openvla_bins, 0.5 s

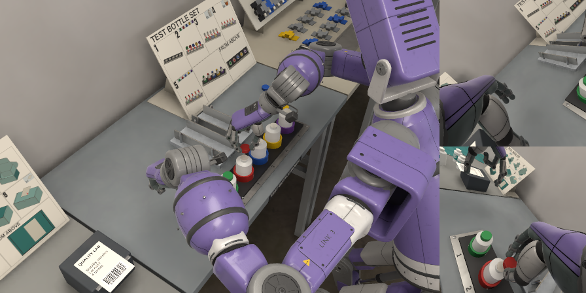R 68 -1 1151, 1 72 70, -100 0 2, 19, tips 15 28 124, 24 62 126, 6 63 126, -10 43 55. L -113 112 992, 1 72 69, 63 54 -56, 80, tips 15 1 124, 24 -94 126, 6 -94 125, -10 -40 66. Base. Camera 922, -1 -72 -70

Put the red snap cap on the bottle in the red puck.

127 138 130 128 128 129 11 128 128 128 128 128 128 128 128 128 128 128 128 128 128 128 128 128 128 210 128 128 128 128 128 128 128 128 128 128 128 128 128 128 128
